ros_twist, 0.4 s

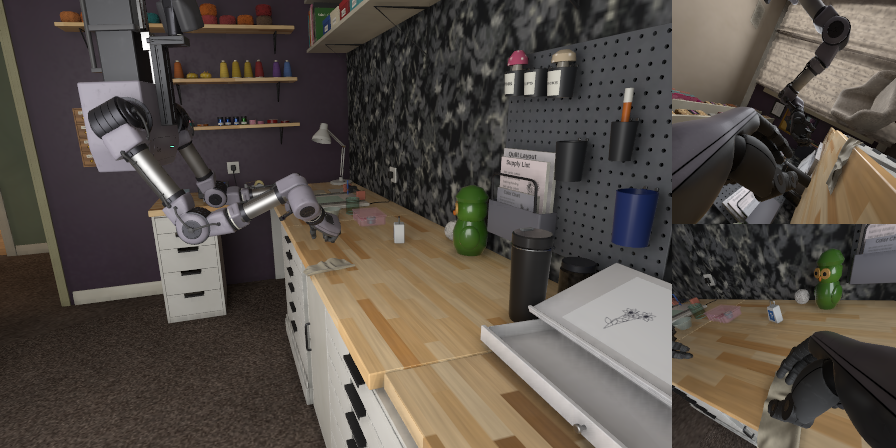R 572 -107 124, -26 62 -74, 95 30 -8, 30, tips 15 24 125, 22 69 125, 5 69 125, -11 40 66, -27 38 60. L 528 151 112, 49 -71 -50, 16 64 -75, 19, tips 15 -30 124, 22 -63 126, 5 -64 125, -11 -40 66, -27 -38 59. Base. Camera 559 -1364 495, 5 97 -26, 100 -6 -4

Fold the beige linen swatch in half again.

right_twist: {linear: {x: 0.000, y: 0.000, z: 0.000}, angular: {x: 0.00, y: 0.00, z: 0.00}}
right_gripper: {position: 0.030}
right_thumb: {thumb_x: 0.000, thumb_y: 0.000, thumb_z: 0.000}
right_index: {index_x: 0.000, index_y: 0.000, index_z: 0.000}
right_middle: {middle_x: 0.000, middle_y: 0.000, middle_z: 0.000}
right_ring: {ring_x: 0.000, ring_y: 0.000, ring_z: 0.000}
right_little: {little_x: 0.000, little_y: 0.000, little_z: 0.000}
left_twist: {linear: {x: 0.000, y: 0.000, z: 0.000}, angular: {x: 0.00, y: 0.00, z: 0.00}}
left_gripper: {position: 0.019}
left_thumb: {thumb_x: 0.000, thumb_y: 0.000, thumb_z: 0.000}
left_index: {index_x: 0.000, index_y: 0.000, index_z: 0.000}
left_middle: {middle_x: 0.000, middle_y: 0.000, middle_z: 0.000}
left_ring: {ring_x: 0.000, ring_y: 0.000, ring_z: 0.000}
left_little: {little_x: 0.000, little_y: 0.000, little_z: 0.000}
cmd_vel: {linear: {x: 0.007, y: 0.096}, angular: {z: -0.157}}
